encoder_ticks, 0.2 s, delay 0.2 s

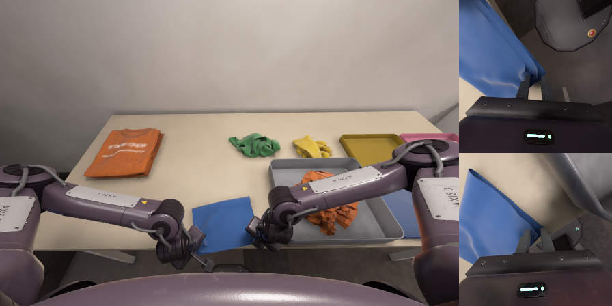R joints 79 37 -121 127 -56 -36 28, 278 -108 25, 12 11 -99, -58 -80 -16, 22. L joints 68 43 -115 132 -62 -47 45, 246 111 26, 16 -6 -99, -80 58 -16, 22. Torso joints 773. Base. Head 0 50. Camera 131 -15 683, 64 1 -77, 0 -100 -1
2944,2465,669,3496,1414,1638,2368,22,2819,2537,740,3548,1344,1512,2554,22,773,0,0,2048,2049,2618

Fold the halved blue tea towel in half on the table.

2944,2502,652,3523,1430,1620,2344,22,2820,2557,718,3569,1358,1499,2546,22,774,0,0,2048,2048,2618
